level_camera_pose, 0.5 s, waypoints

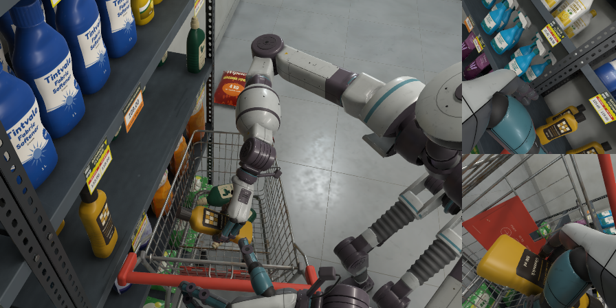R 15 1129 736, -49 87 3, -7 0 -100, 70, tips 22 16 153, 30 106 155, 6 108 154. L 1 771 402, -60 16 78, 77 -14 62, 119, tips 21 13 152, 30 -130 154, 6 -130 154. Camera 1923, 3 74 67, 100 -4 0
R504782434451587503493500400070t500500500i500500500m500500500 L500693350440516578577486562119t500500500i500500500m500500500

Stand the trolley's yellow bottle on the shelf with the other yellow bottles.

R483745431412545516482501402055t502537492i500477498m500488499
